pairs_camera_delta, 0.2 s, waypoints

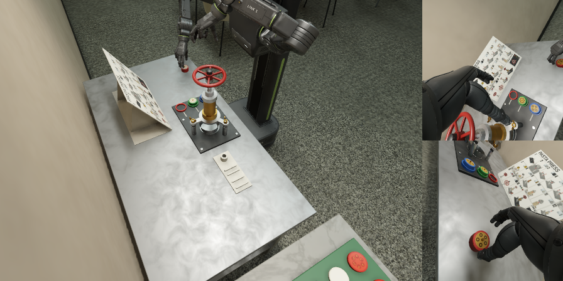R -160 -466 1422, 0 60 80, -29 77 -57, 64, tips 13 1 104, 20 77 105, 5 77 105, -9 34 55, -18 33 50. L -25 -426 1004, 0 60 80, 100 -4 3, 80, tips 12 8 104, 20 -85 106, 5 -86 105, -8 -34 56, -18 -33 50. Base. Camera 916, 0 -60 -80

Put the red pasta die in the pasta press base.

R: grip=+1 thumb thumb_x=+0 thumb_y=+0 thumb_z=+0 index index_x=+0 index_y=+0 index_z=+0 middle middle_x=+0 middle_y=-1 middle_z=+0 ring ring_x=+0 ring_y=+0 ring_z=+0 little little_x=+0 little_y=+0 little_z=+0 | L: position x=+3 y=-18 z=-28 rotation rx=-0.1 ry=+0.0 rz=+0.0 grip=+1 thumb thumb_x=+1 thumb_y=+3 thumb_z=-1 index index_x=+0 index_y=-4 index_z=-1 middle middle_x=+0 middle_y=-3 middle_z=+0 ring ring_x=+0 ring_y=+0 ring_z=-1 little little_x=+0 little_y=+0 little_z=+0 | base forward=+0 left=+0 turn_left=+0.0
